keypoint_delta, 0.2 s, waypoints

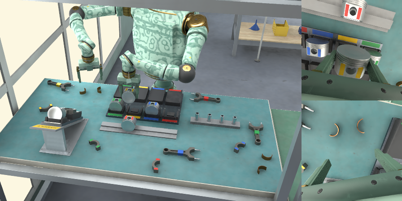R -334 1022 1690, 1 100 0, 97 -1 24, 110. L -104 1012 1510, 0 100 -1, -98 0 17, 71. Base. Camera 1152, 0 57 82, 100 -1 0

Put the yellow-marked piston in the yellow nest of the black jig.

R500501500500499501500499499 L521526519514499500483500507
